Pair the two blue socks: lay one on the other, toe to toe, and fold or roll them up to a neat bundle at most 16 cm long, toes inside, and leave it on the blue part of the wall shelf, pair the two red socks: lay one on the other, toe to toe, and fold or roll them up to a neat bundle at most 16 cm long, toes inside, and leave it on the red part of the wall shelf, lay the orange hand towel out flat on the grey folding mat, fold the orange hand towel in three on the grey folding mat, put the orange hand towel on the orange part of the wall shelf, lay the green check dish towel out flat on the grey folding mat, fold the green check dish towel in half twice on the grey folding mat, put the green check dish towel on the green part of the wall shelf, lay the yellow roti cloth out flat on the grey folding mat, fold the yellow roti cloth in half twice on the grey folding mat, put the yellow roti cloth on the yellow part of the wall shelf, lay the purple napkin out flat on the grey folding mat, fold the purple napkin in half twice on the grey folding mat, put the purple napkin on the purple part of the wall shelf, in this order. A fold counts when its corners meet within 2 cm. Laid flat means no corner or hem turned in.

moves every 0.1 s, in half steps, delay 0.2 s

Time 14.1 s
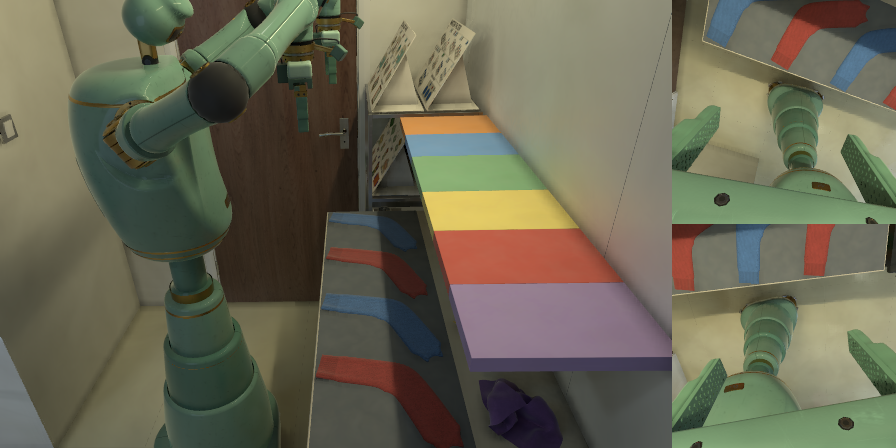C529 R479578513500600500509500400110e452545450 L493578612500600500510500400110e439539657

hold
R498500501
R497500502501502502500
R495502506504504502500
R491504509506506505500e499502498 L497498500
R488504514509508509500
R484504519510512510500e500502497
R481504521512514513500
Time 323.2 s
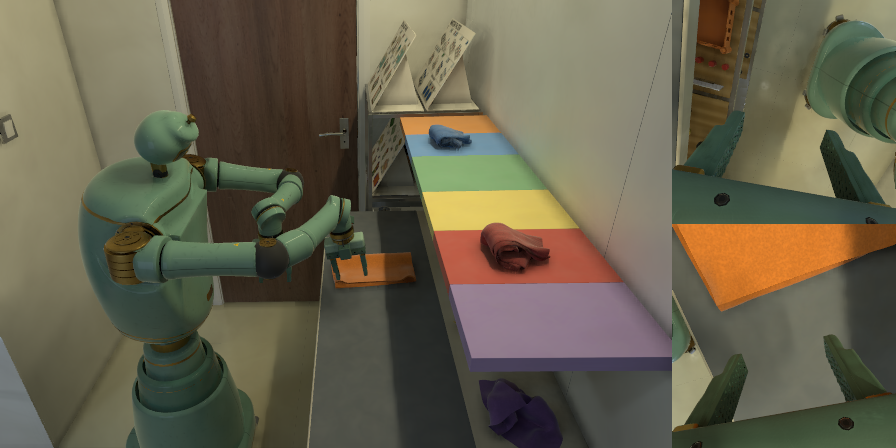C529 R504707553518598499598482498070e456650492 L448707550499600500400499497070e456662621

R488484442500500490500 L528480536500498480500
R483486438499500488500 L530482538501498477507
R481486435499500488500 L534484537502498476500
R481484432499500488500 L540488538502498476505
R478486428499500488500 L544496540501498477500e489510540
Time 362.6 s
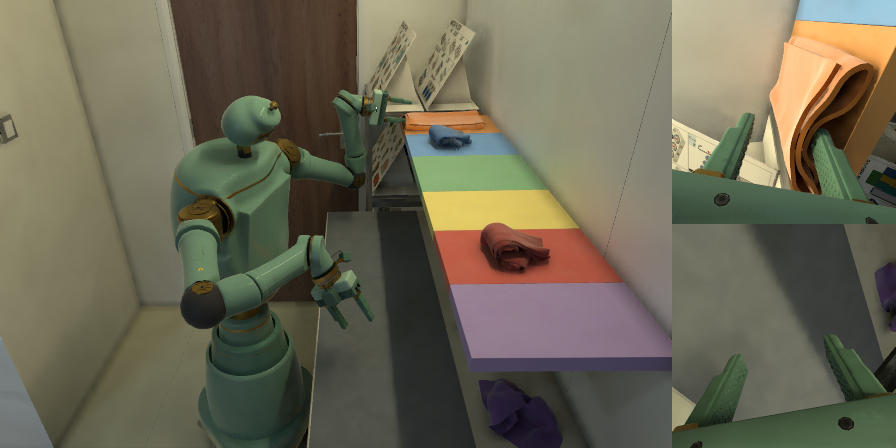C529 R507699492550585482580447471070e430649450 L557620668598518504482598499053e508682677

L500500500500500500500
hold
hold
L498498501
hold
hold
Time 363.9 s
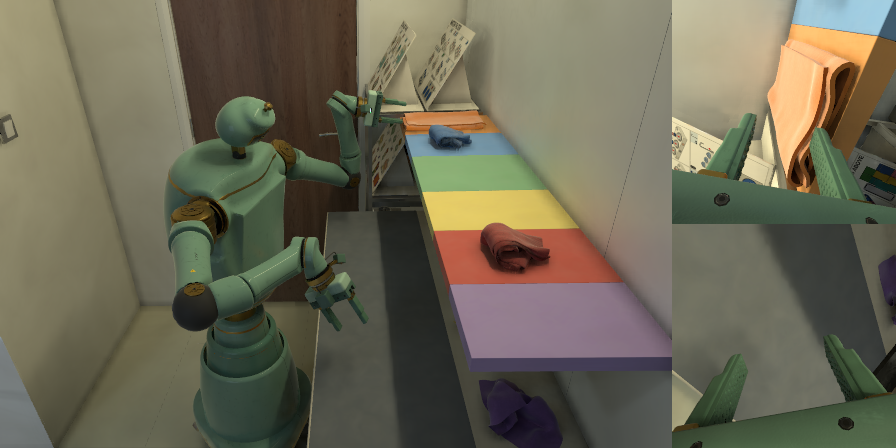C529 R500700488550585482580447471070e420649445 L549620665598518503482598499050e499682673

B466468501
B467468500
B471471500
B476477501
B483483501
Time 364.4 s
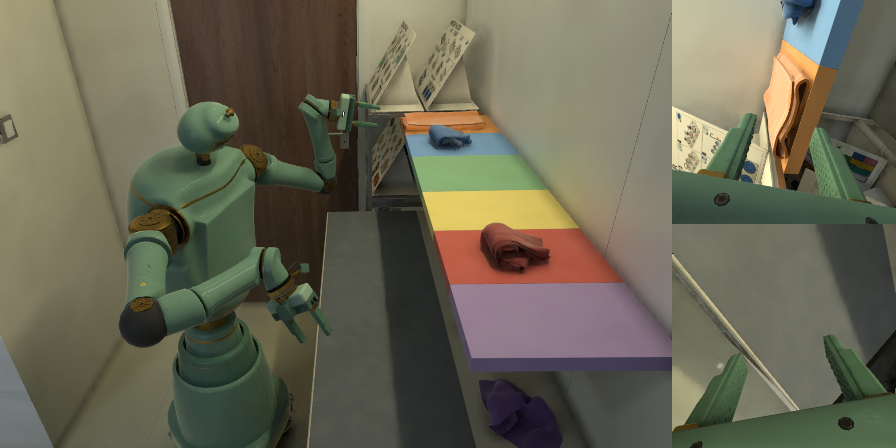C529 R477699478550585482580447472070e398649435 L526619655598517503483598499050e476682663

B490490500
hold
hold
hold
hold
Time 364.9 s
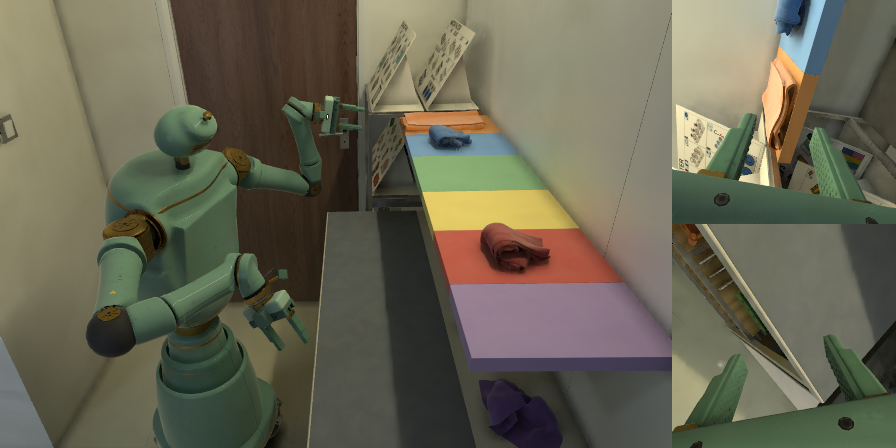C529 R469699474550585482580447472070e392649432 L518620651598518504482598499050e470682660

hold
hold
hold
hold
L500496493500502500500
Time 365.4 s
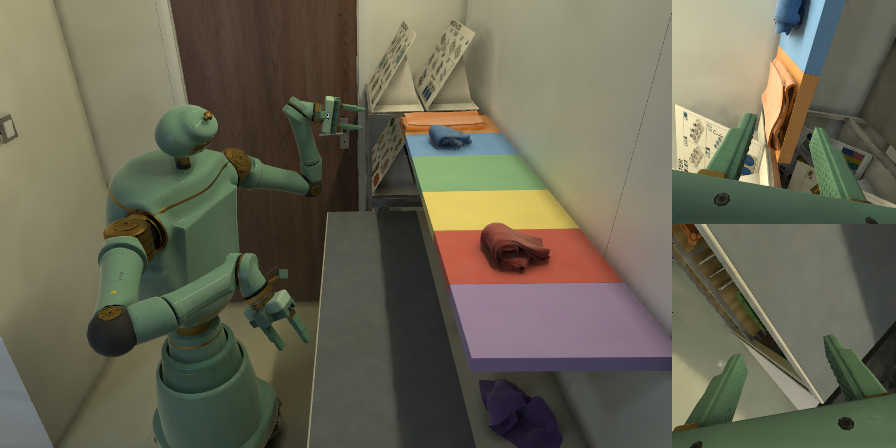C529 R469699474550585482580447472070e392649432 L518620651598518504482598499050e470682660

L506494481502504499500e501492504
L511492467502506499500e500488510
L516490454502508499500e501484514
L518490443504510499500e500478517
L521494433506514501500e498476518
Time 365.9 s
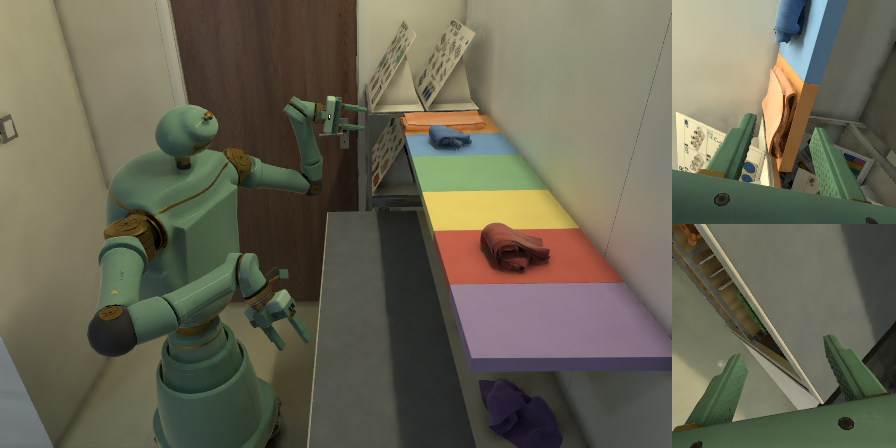C529 R469699474550585482580447472070e392649432 L521618644599517500483598501050e470679662

L527502424506516501500e496474522
L529514417506516501500e494472526
L531526416505516504500e491468529
L532538421506516505500e489466530
L531556426506514508500e485466533
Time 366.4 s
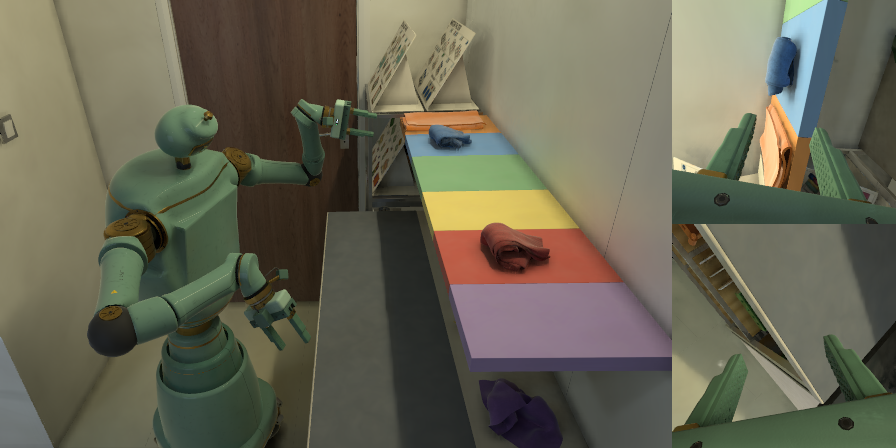C529 R469699474550585482580447472070e392649432 L529621623597520488481598509050e469671669

L531574436505514511500e480466534
L531586451505512514500e475466537
L528600467503510515500e472466537
L523608484503508515500e471468538
L517616500503508518500e467470536
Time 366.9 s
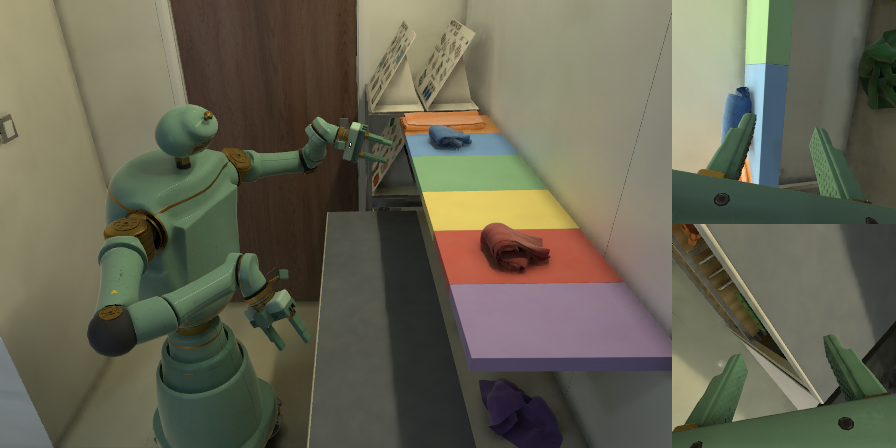C529 R469699474550585482580447472070e392649432 L537639608593530480473595515050e464662677

L513618515501506519500e466472534
L504616526501502519500e466474532
L496610535500502520500
L490602541498500518500e466480524
L486592542499498516500
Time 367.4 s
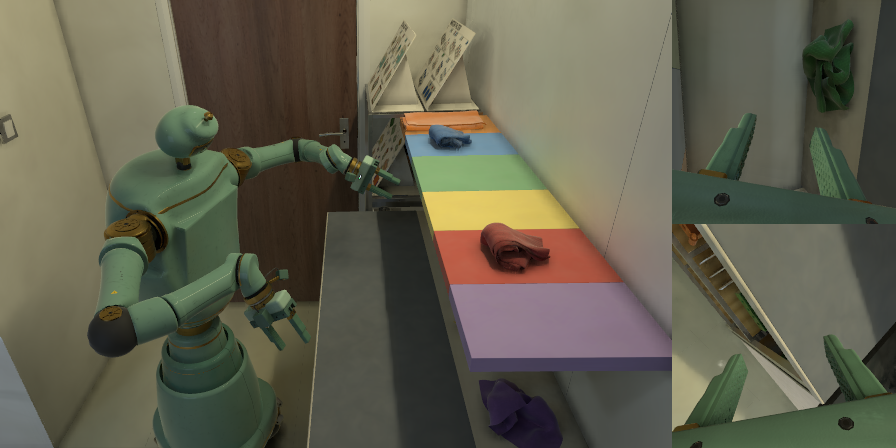C529 R469699474550585482580447472070e392649432 L541671611586545477458589518050e455655686

L485576540498498514500
L484564536498500514500
L487548529498500511500
L488532521499498506500
L493518510500498503500
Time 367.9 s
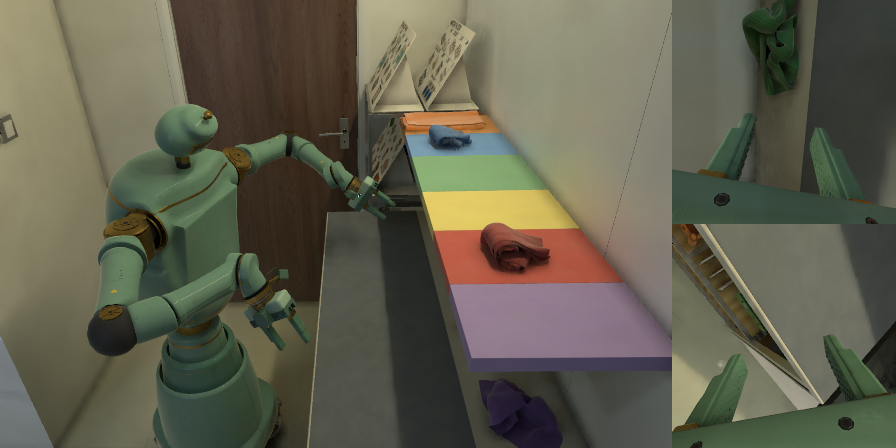C529 R469700474550585482580447472070e392649432 L538693622580556477446583516050e448652691

L497506502
hold
hold
L518512494501500502500
L539526486501500504494
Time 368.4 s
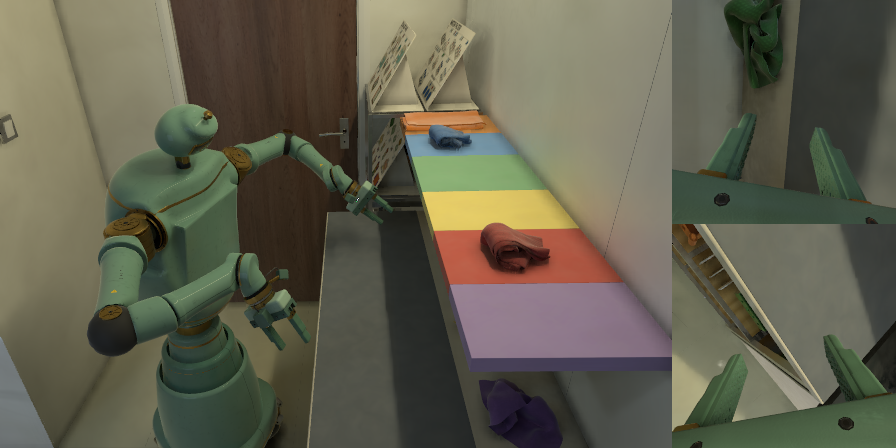C529 R469699474550585482580447472070e392649432 L537697624579558478445582515050e447652691

L552532483501500504500
L556534482502500503500
L560536484501500504500
L561538486502500506494
L561536486
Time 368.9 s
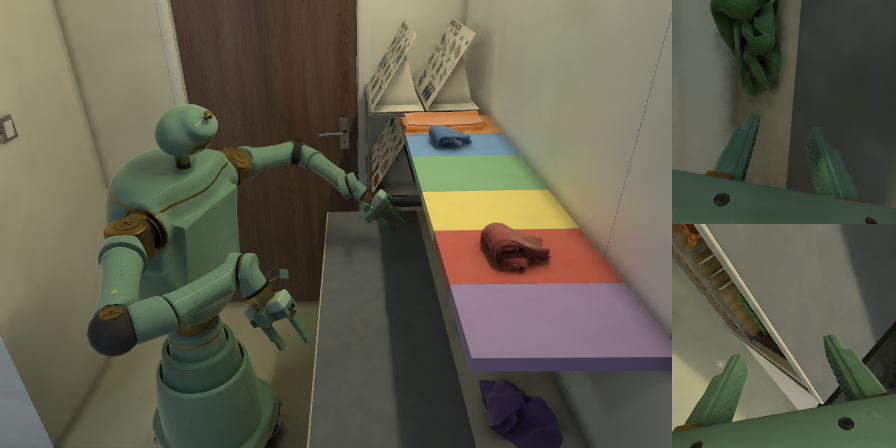C529 R469699474550585482580447472070e392649432 L551706620576561478441579516044e458661682

L558534485502500503497
L553530484501500504500
L546522485501500504500
L527512490
L508502497
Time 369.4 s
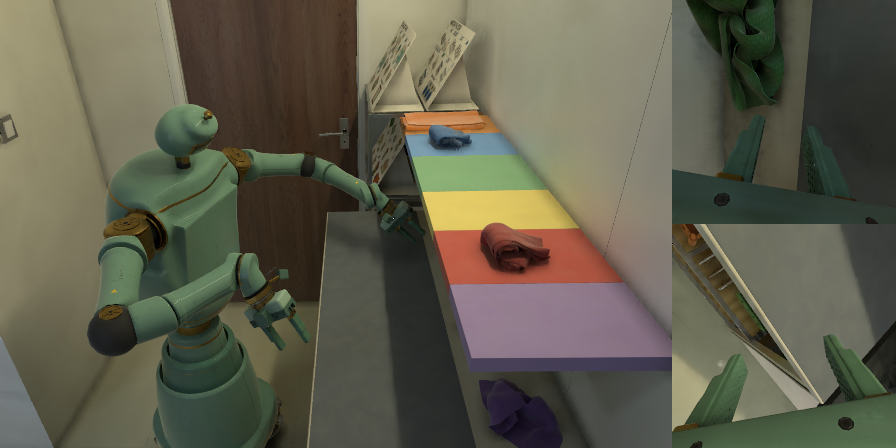C529 R469699474550585482580447472070e392649432 L567715616573565479437576518035e469668670

hold
hold
L508502497501498502500
L515506494501494502500
L517508493500492503500
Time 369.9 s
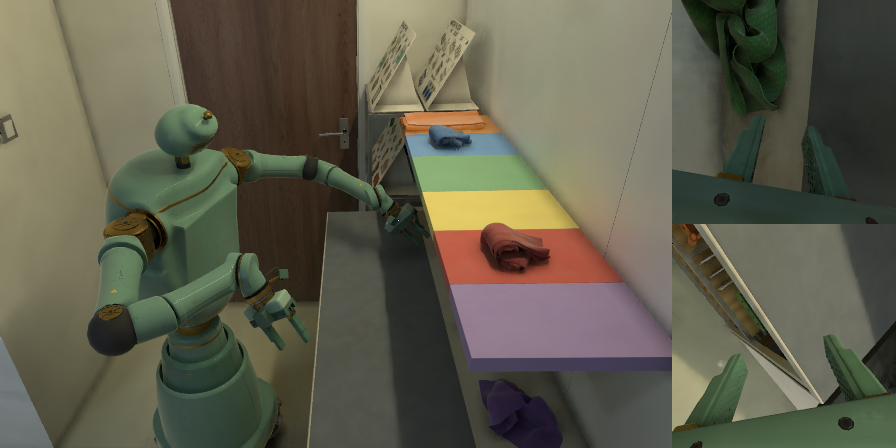C529 R469699474550585482580447472070e392649432 L569716615573566480437575517035e470669668

L518510494501492504500
L520510493501492504500
L521510492501492504500
L523510494502492503500
L524510495502492503500
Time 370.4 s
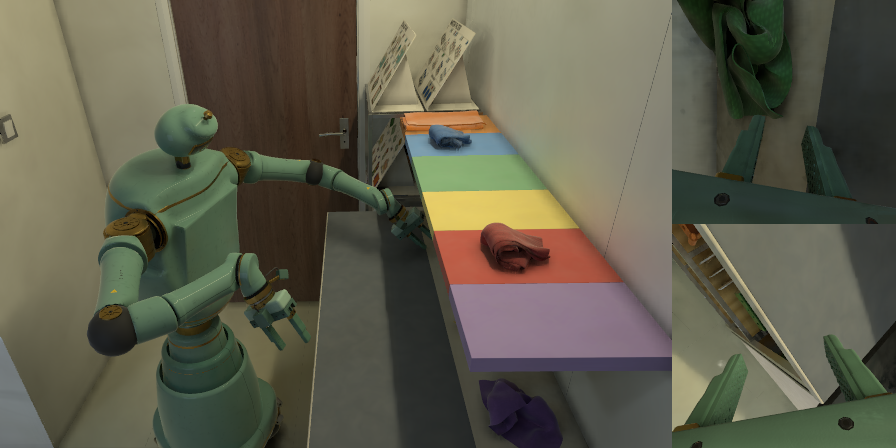C529 R469699474550585482580447472070e392649432 L575719613571569486432573513035e475671661

L524510495501494504500
L524510495501498504500
L524508495
L522502496
L520500498
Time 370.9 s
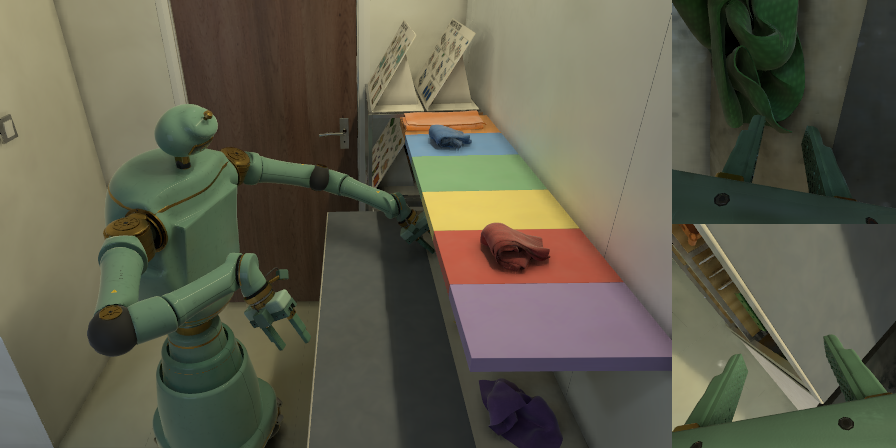C529 R469699474550585482580447472070e392649432 L581722612569571488430570511035e479672651

L520500498
L512500499500498500500
hold
hold
L507494500500500493500
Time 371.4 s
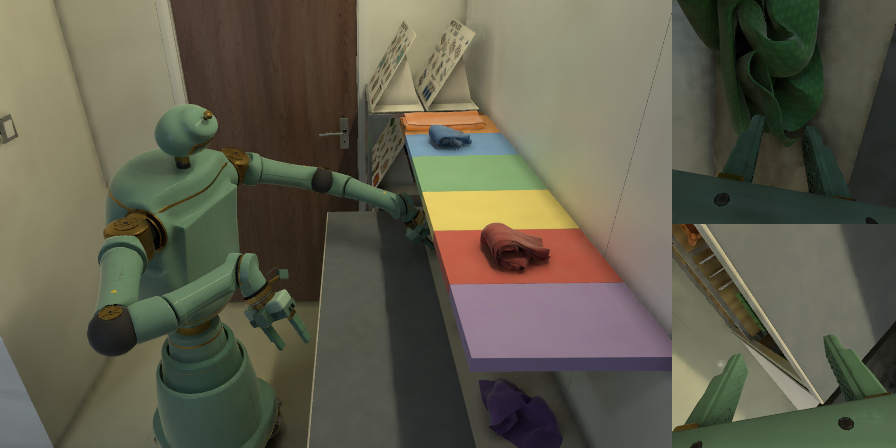C529 R469699474550585482580447472070e392649432 L585722611569571489429570511035e481671647

L512486499499500488505
L510482497497500482500
L510482500496500478500
L510486497496500478500
L514488495495500479500
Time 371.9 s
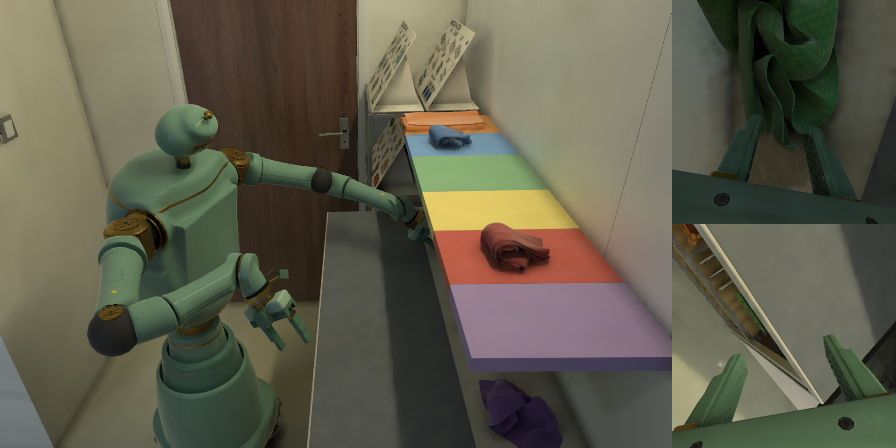C529 R469699474550585482580447472070e392649432 L587719611578562488439578510040e480673648

L508494497498502487500
hold
hold
L500498500
hold
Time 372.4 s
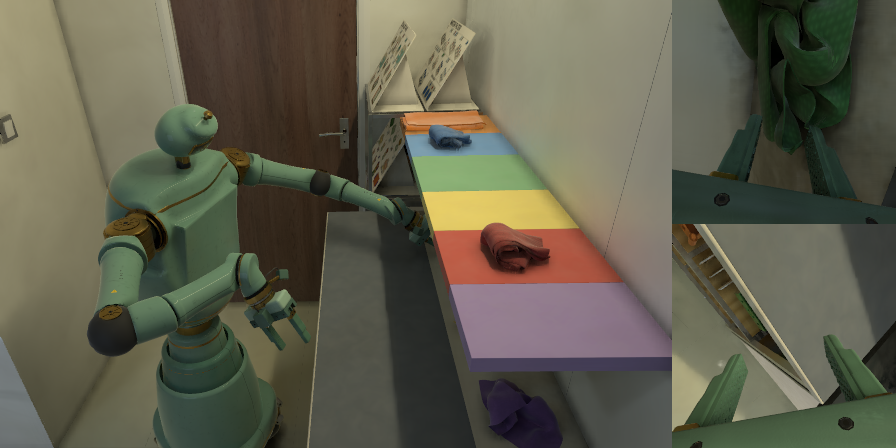C529 R469699474550585482580447472070e392649432 L589717610583554486447584509040e479675649

L497498500
L493498497 B502500501
L490500497 B505501502
L489502495 B506501503
L487502492 B508501503
L481498491500502500500 B509502504
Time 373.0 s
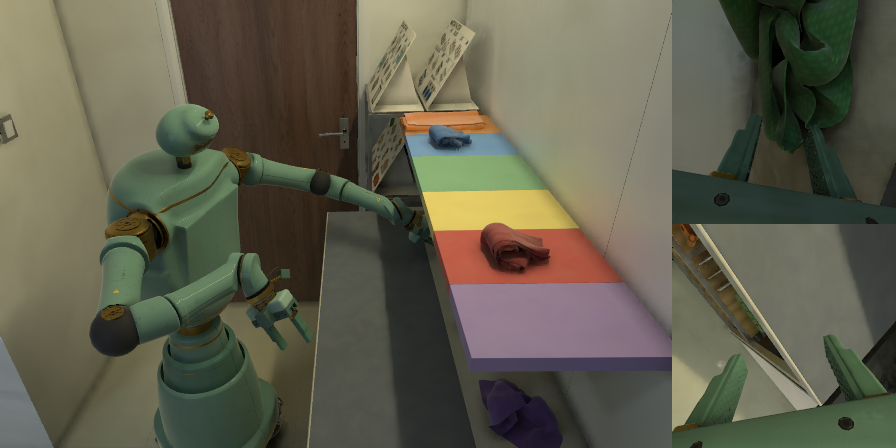C529 R472700474550585483580447472070e394649432 L589718610583554487447584508040e479675650

L480498490 B510502505
L477500489500502500500 B512502505
L476500488500502500500e493498517 B513503505
L475498486500504500500 B514503506
L473498487 B515503506
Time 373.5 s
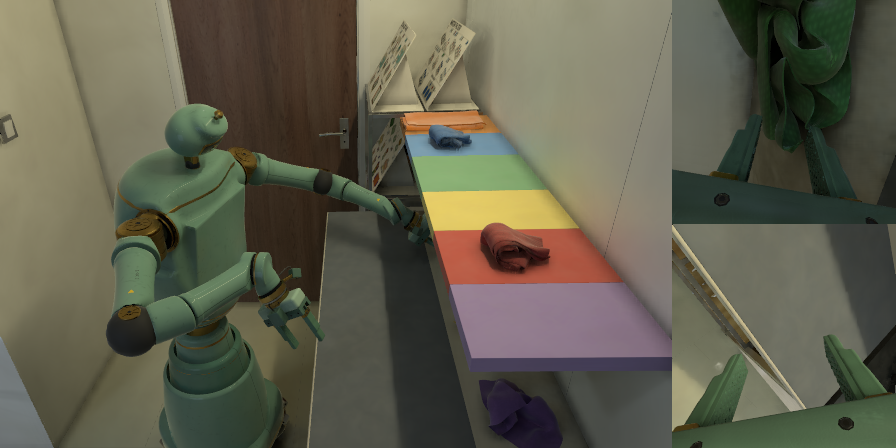C529 R480700475550585484581447474070e403649431 L589717610583554487447584509040e482676655

L472498485 B515503506
L471500484500502500500 B515503507
L470500485500504500500 B516503507
L471500487 B516503507
L472502485500504500500 B515503506
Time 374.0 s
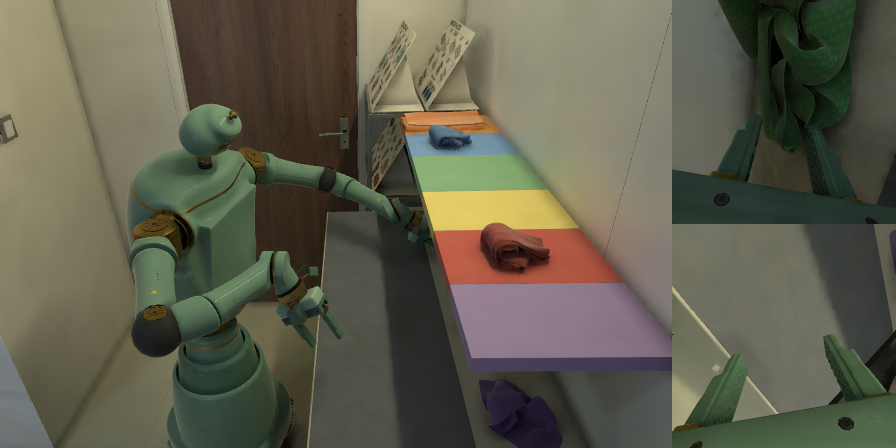C529 R490699477551585485581447476070e415649431 L588717610583554487447584508040e486677661

L472498485 B514503506
L473498487 B514503506
L476498488500502500500 B513503506
L479500488 B512502505
L480498490500502500500 B511502504
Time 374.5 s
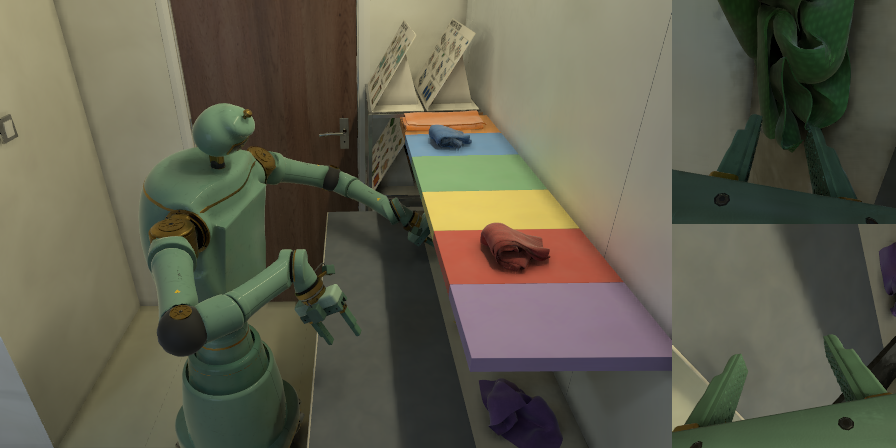C529 R501700479551585486582447477070e427649431 L588717610583554487447584508040e489678665

L481498491500502500500 B509502504
L485500493 B508502504
L489500495500502500500 B507501503
L492498496 B504501502
L492498496 B502501501
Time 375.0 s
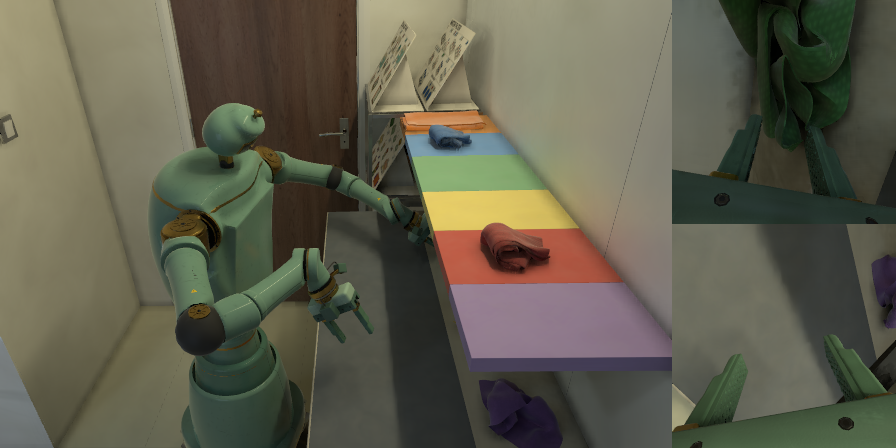C529 R507699480551585487582447479070e434649431 L589717611583554487447584508040e491678668

hold
hold
hold
hold
hold
L503498500501500509500
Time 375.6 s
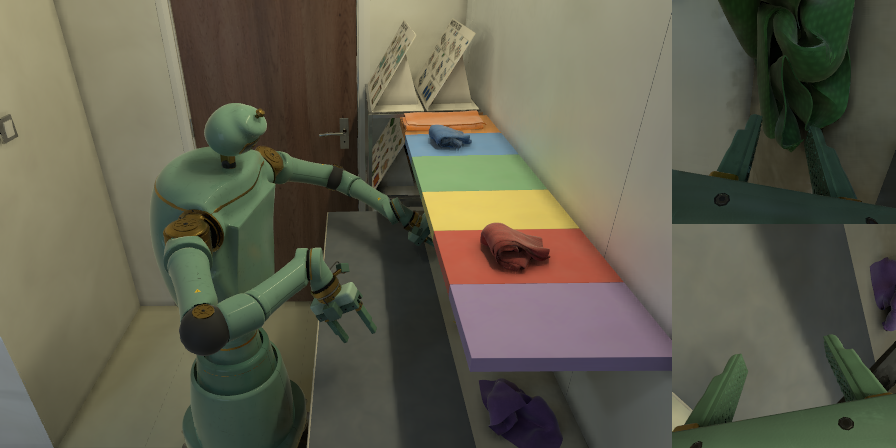C529 R508699480551585487582447479070e434649431 L588717611583554487447584509040e491678668

L506500501504500519500
L506500498503500525500
L508500497503500528506
L506502498504500526500
L506502498504500529500
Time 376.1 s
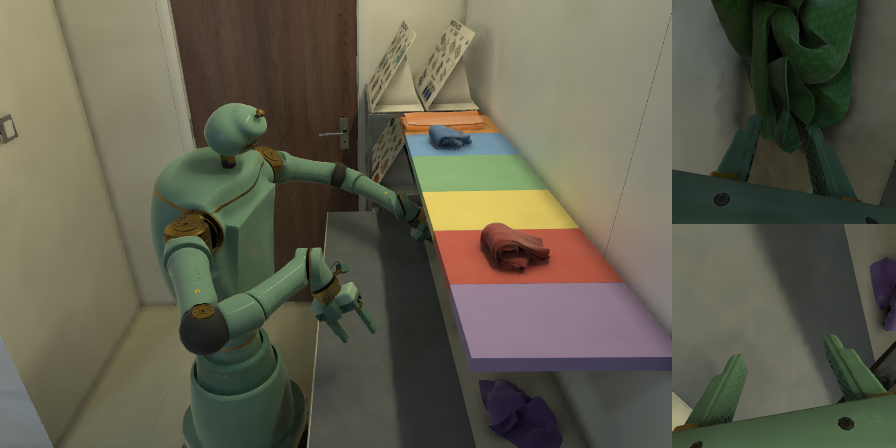C529 R508699480551585487582447479070e434649431 L590718610573568489433573510046e496674665

L504502499505498531500
L502502499506500533500
L502504499504500534500
L502506499503500532500
L500506500505500531500
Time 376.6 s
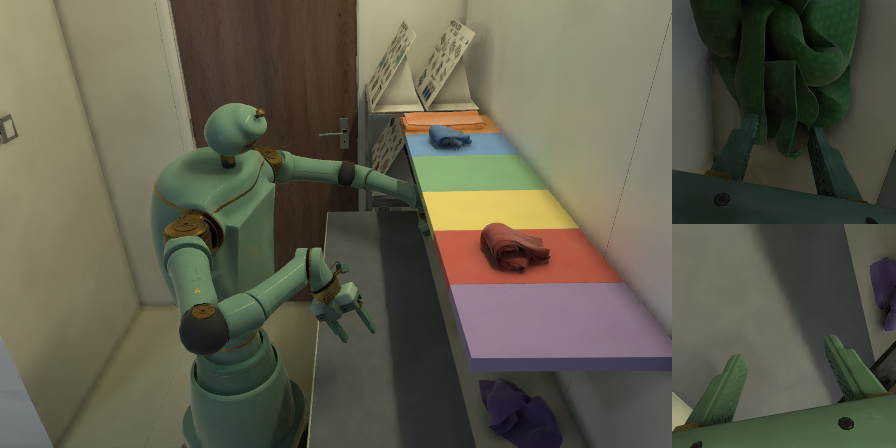C529 R508699480551585487582447479070e434649431 L591719610549587492414550513046e504669655

L501504502507500530500
L501504502505500528500
L500504500504500526497
L500504500505498524500
L498504501504498519500
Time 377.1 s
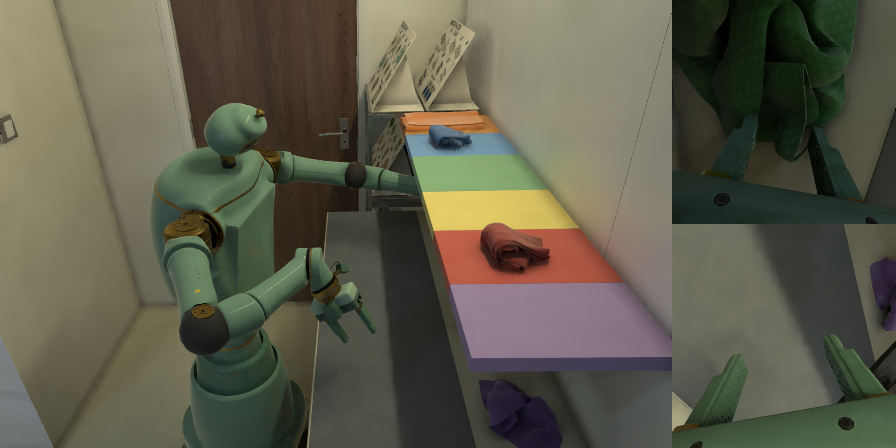C529 R508699480551585487582447479070e434649431 L592721610523597496404523515043e511665638

L497502500503500510500
L498500501502500503500
hold
L500498503500500500504
hold
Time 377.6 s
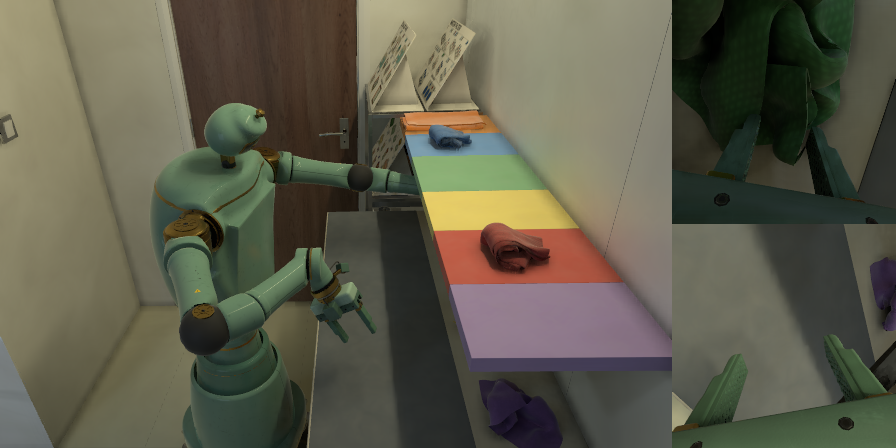C529 R508699480551585487582447479070e434649431 L591722610513599498402513515043e513662628

L500500500500500500497
hold
hold
L498498501
L498498501500500500494
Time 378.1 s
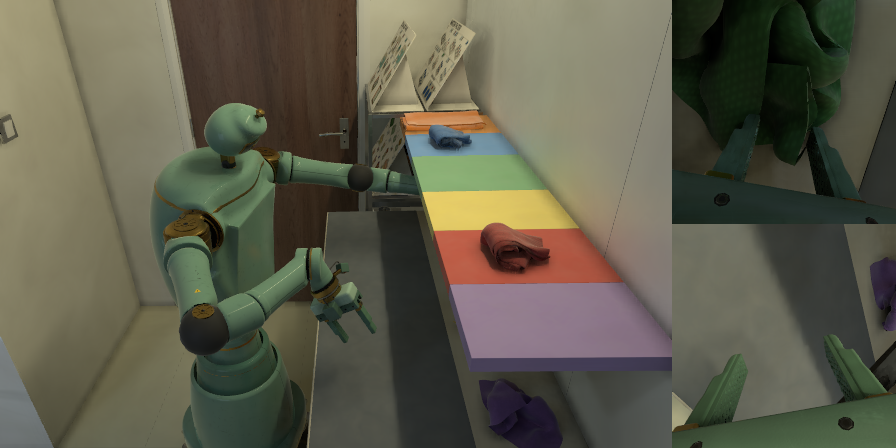C529 R508700480551585487582447479070e434649431 L592722610513599498402513515044e513662627

L496500501
L494500499500500503494
L494500502501500504500
L493500500502500506494
L493502500
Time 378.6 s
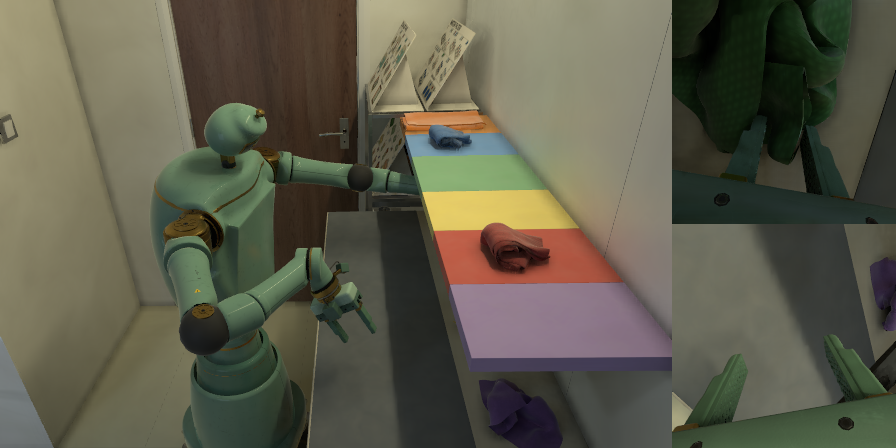C529 R508699480551585487582447479070e434649431 L591722610511599498402512515032e513662627

L493504497501500504494
L494506502
L493504500501500504494
L492502503
L494500502500500500495
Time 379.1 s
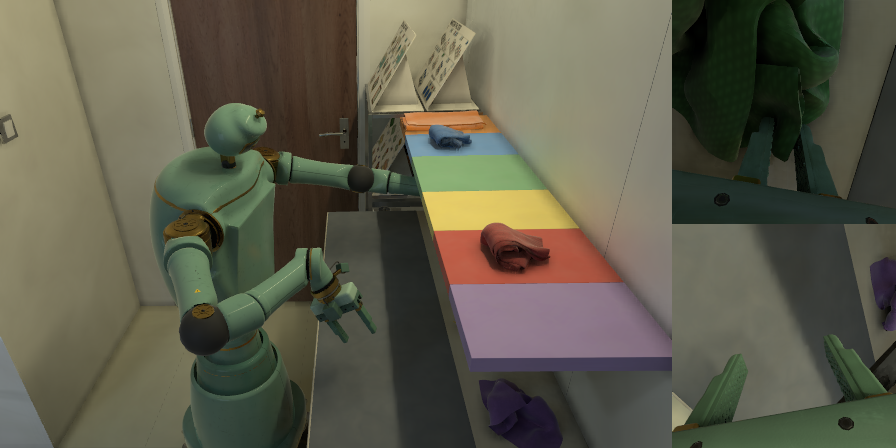C529 R508699480551585487582447479070e434649431 L589724610507600499401507515014e514661623

L492500503
L492500503500500500497
L494500502
L493500500500500500497
L493500500
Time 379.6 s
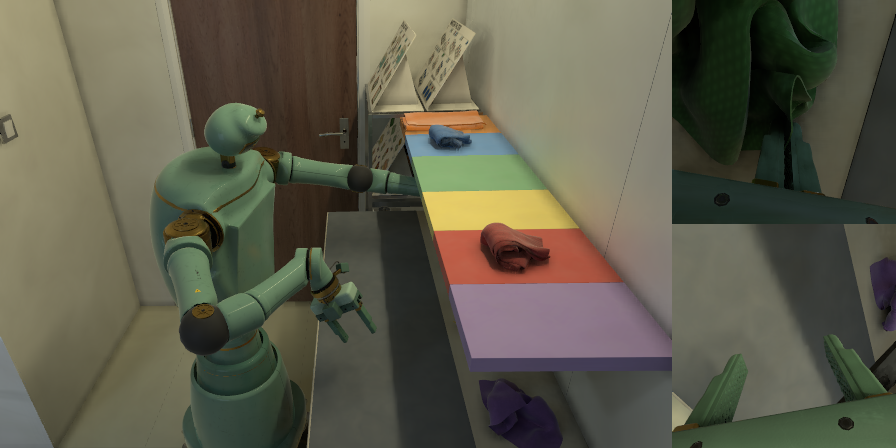C529 R508699480551585487582447479070e434649431 L587724611507600499401507515003e513663628

L493500500
L496500501501500502504
hold
L500500500500500500500
hold
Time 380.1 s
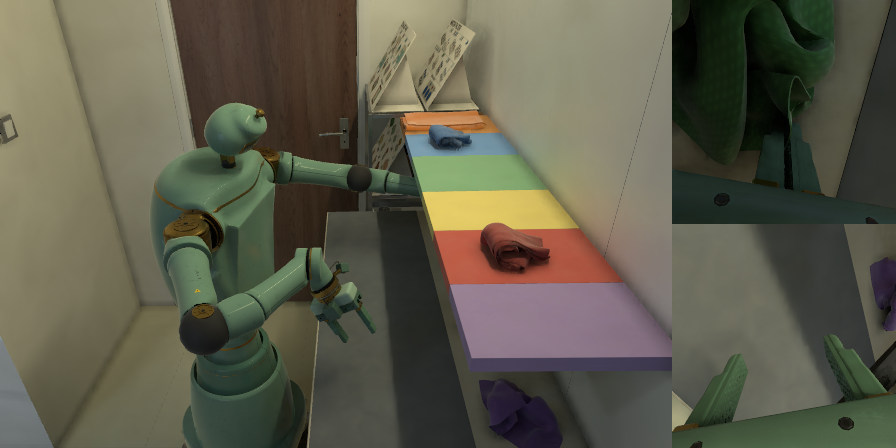C529 R508700480551585487582447479070e434649431 L586724611506600499401506515003e513663630

L498500501
hold
hold
L493486500497500490500
L483474500496500481500
